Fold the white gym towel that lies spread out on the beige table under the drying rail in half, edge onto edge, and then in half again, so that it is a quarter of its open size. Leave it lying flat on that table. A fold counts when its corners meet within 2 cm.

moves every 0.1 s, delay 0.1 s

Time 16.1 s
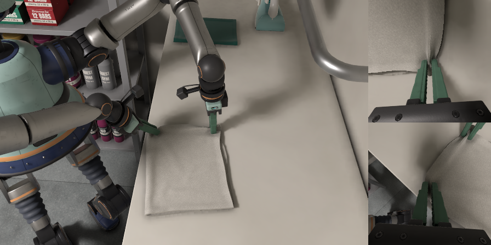C548 R477696416552578534555500417007e396627348 L519696417509600500490500600008e487615479

hold
hold
R500491498 L500491498
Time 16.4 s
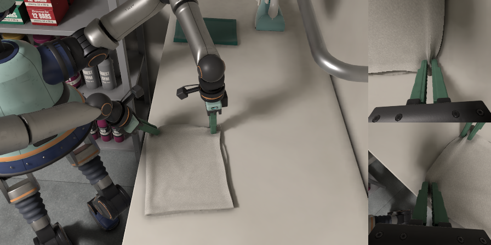C548 R477696416552578534555500417007e396627348 L519696417509600500490500600008e487615479

R500480495500501501500 L501481494
R501473487501504504500 L502473487
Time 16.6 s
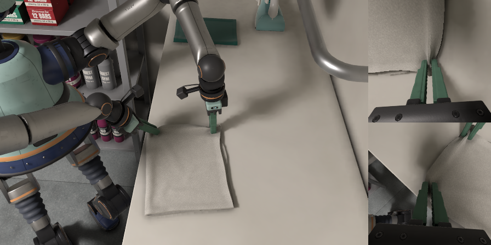C548 R477694416552579534555500417007e395626348 L519694416508600501490500600008e487614479

R503470479503507507500 L503470480498500499500
R503472472504509511500 L503472474497500499500
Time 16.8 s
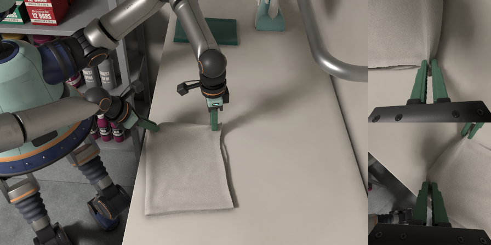C548 R477686411549580533550504414007e393625346 L520686412509600499490502600008e486611476

R503474468505511513500 L504475471496500499500
R503476467506513513500 L504476469496500498500e500495480
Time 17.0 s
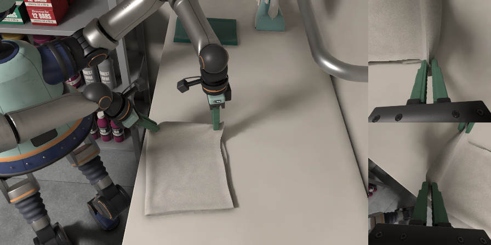C548 R478680404544584532542512410007e392624344 L520680405509599497490504599008e485609472

R503477468506513513500 L504477469496500498500e503500481
R502481474505510511500 L503481475497500499500e503502484
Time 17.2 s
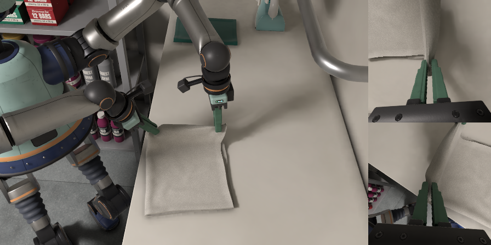C548 R478676398540586532534518408006e392624344 L521676400511599495490506599008e486609467

R502486481503508509500 L503486482498500499500e503503489
R501493491501504505500 L502493490e502502495
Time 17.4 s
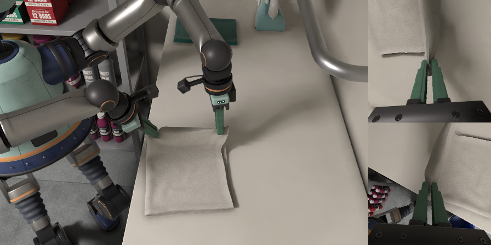C548 R479672393536587533526524407006e392624345 L521672395511599493490508599008e486610464

Le500500499
L501500500499500500500
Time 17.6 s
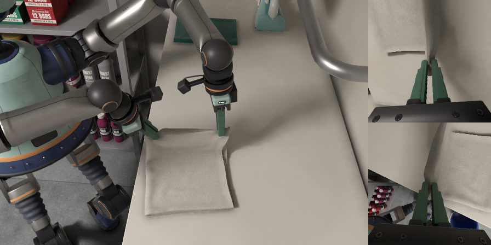C548 R479671392534588532523525406006e392624345 L521671393511599492490509599008e487610464

hold
R499501497500501501500 L501501499
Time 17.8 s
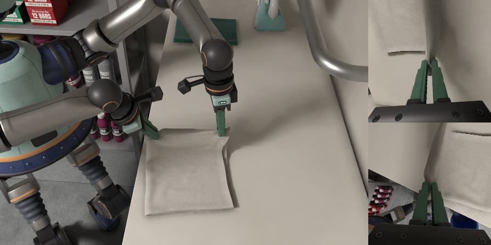C548 R479671392534588532523525406006e392624345 L521671393511599492491509599008e487610464

R499505485500505503500 L501505494497501499500
R499509470501510505500 L501509488494502498500
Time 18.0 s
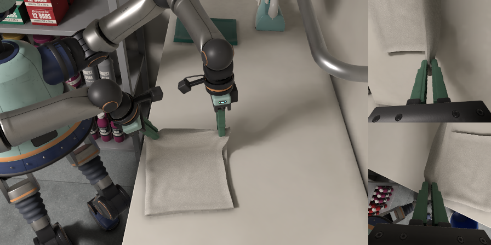C548 R479671391534589532522525406006e392624344 L521671393511599491491510599008e487610464

R499514459501513508500 L501514483492502497500
R499518455501514509500 L501517478491502497500
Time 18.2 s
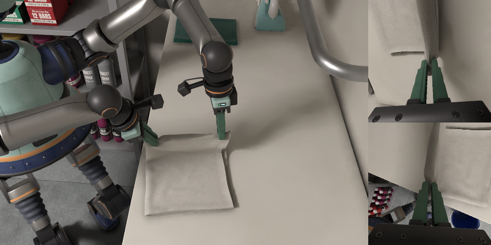C548 R479675381532590529510527404006e391625342 L521675389513598484493517598008e488611465

R499521455500514509500 L503521474491502497500
R499524458500513509500 L504523471492501497500
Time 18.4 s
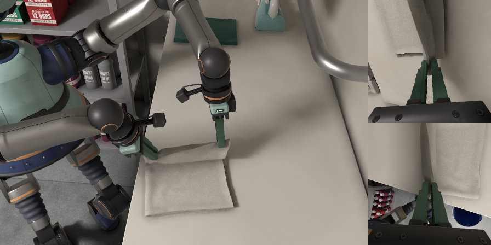C548 R479679372530592527498528404007e391628341 L521679383514596477495524597008e489613463

R499522465500511508500 L504522474493501497500
R499518473500509506500 L505517480495501497500
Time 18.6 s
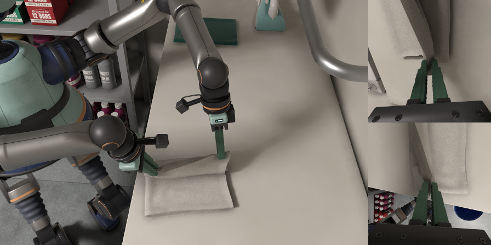C548 R479683366528593526491529405007e392630341 L521683378514595474496527596008e490615460

R498511484499505504500 L504510489
hold
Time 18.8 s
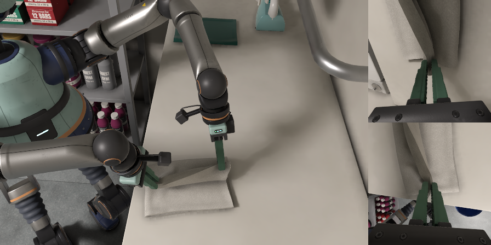C548 R480686361526593524484529406007e392632340 L521686374515594470497530595008e490616458

hold
hold
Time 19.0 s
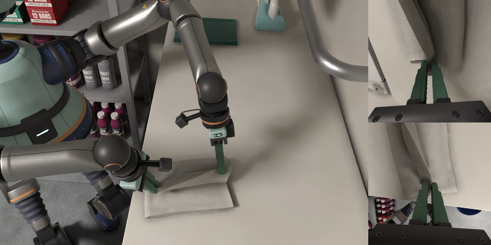C548 R480686361526593524484529406007e392632341 L521686373515594470497531595008e490616458

R498499492499499501500 L503499499500497499500
R498499487498497501500 L503499496500496499500
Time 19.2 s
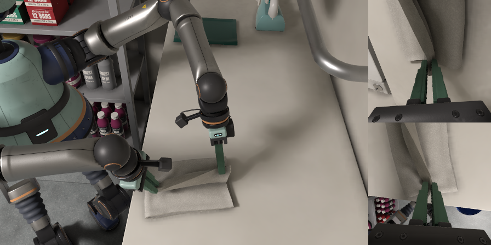C548 R480686360526593524485529405007e393632340 L521686373515594470496531595008e490616458

R498507487 L503506495500497499500
R499515490499499501500 L504514495
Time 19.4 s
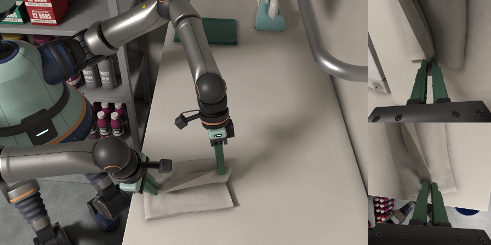C548 R480686358526594524487528405007e393633340 L521686372516594470494531595008e490616456

R499518491 L504518496
R498517491499500501511 L504517496500499499510
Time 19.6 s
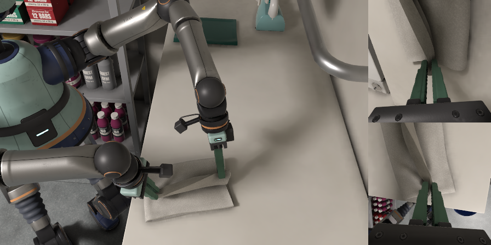C548 R480689357526594524487528405007e393635340 L521689370516594470493531595008e491617454

R498510493 L503510498
R499503497499500501516 L501504500501500499517
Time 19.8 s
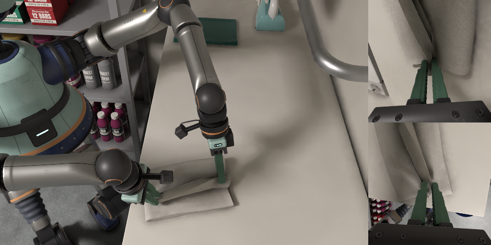C548 R480693355525594524487528405018e393636339 L522692369517594470493532595018e491618453

R500499499 L501500500
R501498497500500500500 L501500498500500499500
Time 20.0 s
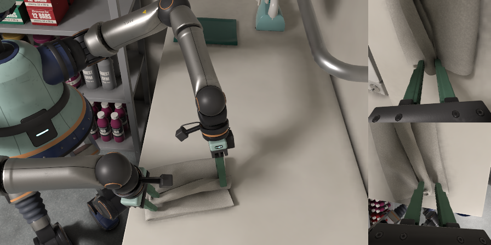C548 R479693354525594523487527405030e393636339 L522692369517594470494531595030e491617453

R501497490 L501498488497500498500
R502495483 L502494477493500496500
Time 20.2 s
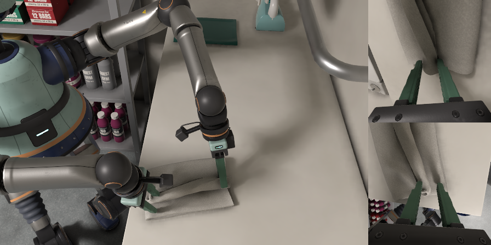C548 R480692354525594523487527405030e393636339 L523692368518593469494532594030e491617452

R502487480 L502485472492500495500e500502493
R502478482 L502474478493500496505e500501497
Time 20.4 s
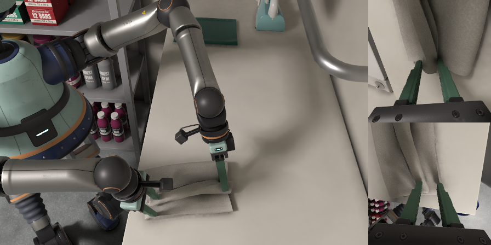C548 R480690348525594524487527405030e394636340 L523689361522590463495539592030e491617450

R501470491498497497497 L501462494497500499500
R501470502496493494493 L499455513502500501510
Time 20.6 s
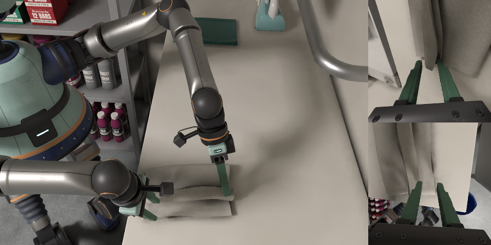C548 R480683346526594523489527404027e394634342 L523681359523589461495541591035e490616451

R500480510494490491500 L497455530505500503500
R500491517494488490497 L496461540507500504506
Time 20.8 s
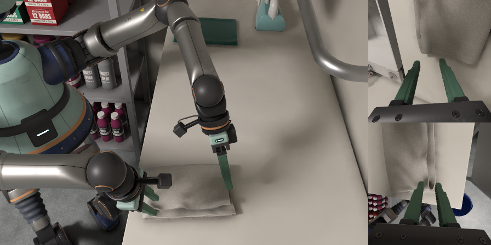C548 R480678348530593521498523403023e391631340 L523671365521591464495538592045e488613455

R500497516495489491500e486490489 L496471536506500504500
R500499511496491493500 L496480526505500503500
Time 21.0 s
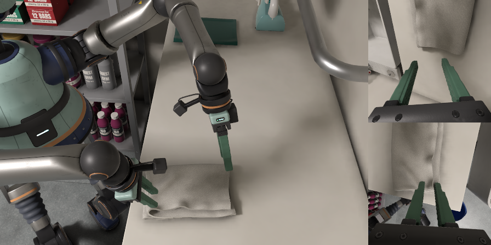C548 R480678351535592520508519402020e388629337 L522664373519593468494534594050e487611460

R500499506498495496500 L498490514503500502500
hold
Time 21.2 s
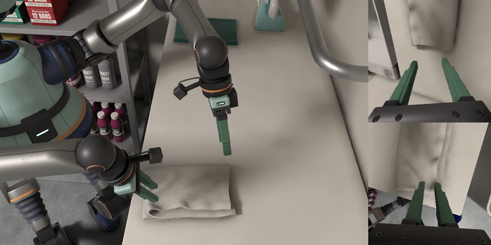C548 R480677353537591520512516402020e387628336 L521661377518594470494532595050e487610462

hold
L500500500
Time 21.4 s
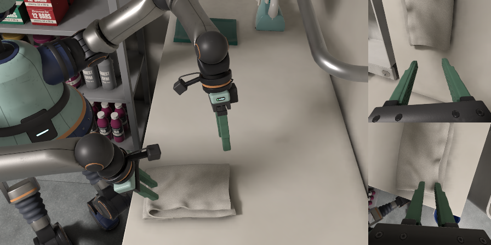C548 R481677353537591520513516402020e387628336 L522661377517594470493531595050e487610462

R500501500 L500501498500500500492
R500504499500501500500 L500510490
